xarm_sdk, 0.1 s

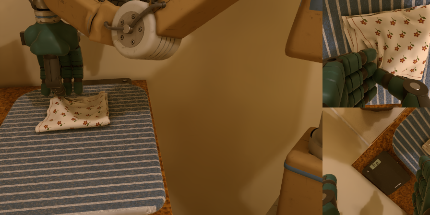R 646 4 266, 0 0 -100, 0 100 0, 156, tips 0 -96 181, 43 93 184, 14 93 184, -14 93 184, -43 93 184. L 632 304 141, 0 -1 -100, -67 75 -1, 0, tips 0 6 175, 43 -10 182, 14 -10 182, -14 -10 182, -43 -10 182. Camera -94 785 515, 56 -69 -46, -78 -62 -1
right.set_servo_cartesian([646.0, 4.1, 266.1, -179.9, -0.1, 179.9])
right.set_gripper_position(850)
right.move_thumb(0.0, -95.8, 180.6)
right.move_index(42.7, 92.9, 183.7)
right.move_middle(14.2, 92.9, 183.7)
right.move_ring(-14.2, 92.9, 183.7)
right.move_little(-42.7, 92.9, 183.7)
left.set_servo_cartesian([631.6, 303.7, 141.4, -179.6, -0.3, -138.2])
left.set_gripper_position(0)
left.move_thumb(0.0, 6.2, 174.6)
left.move_index(42.7, -9.8, 182.0)
left.move_middle(14.2, -9.8, 182.0)
left.move_ring(-14.2, -9.9, 182.0)
left.move_little(-42.7, -9.7, 182.0)

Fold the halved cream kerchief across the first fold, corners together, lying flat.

right.set_servo_cartesian([645.9, 4.4, 266.1, -179.8, -0.1, 179.9])
left.set_servo_cartesian([634.1, 297.9, 136.1, -179.6, -0.1, -140.7])
left.move_thumb(0.0, -4.7, 169.5)
left.move_index(42.7, -2.9, 179.0)
left.move_middle(14.2, -2.9, 179.0)
left.move_ring(-14.2, -2.1, 179.1)
left.move_little(-42.7, -2.9, 179.0)
